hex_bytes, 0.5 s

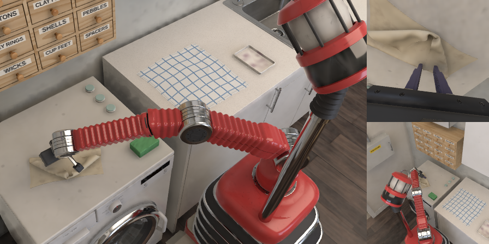R -354 1248 855, -32 86 39, -76 1 -65, 34. Camera 2120, 8 76 65, 100 -10 0

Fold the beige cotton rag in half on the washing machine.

80580181A800800800BB3
